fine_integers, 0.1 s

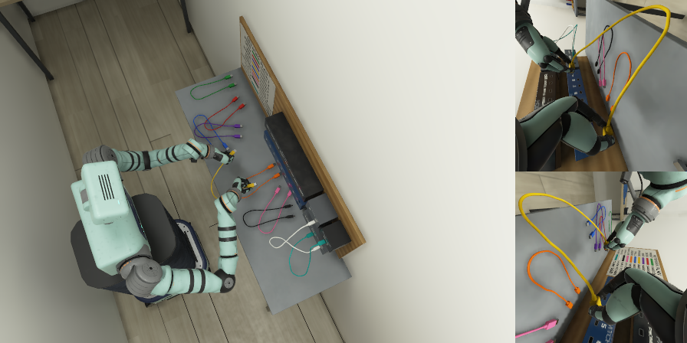R 544 -28 993, 69 -15 -71, 21 98 0, 3, tips 12 29 104, 13 51 105, 6 38 52. L 536 153 957, 64 31 -70, -44 90 -1, 4, tips 13 -27 104, 15 -48 106, 6 -37 53. Base. Camera 323 -503 2576, 17 31 -94, 90 -43 2
54380,-2752,99335,2468,23477,-1026,268,1184,2910,10426,1294,5112,10511,568,3764,5230,53591,15312,95700,-5438,22997,2120,362,1259,-2674,10400,1530,-4845,10557,555,-3748,5264,0,0,0

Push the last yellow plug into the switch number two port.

56004,-5157,101648,4042,23275,-1715,0,1438,5110,9524,1744,2912,9512,566,3771,5230,55602,13746,96940,-3685,23289,1264,0,1558,-4271,9851,1620,-3245,9856,556,-3759,5243,4,8,1
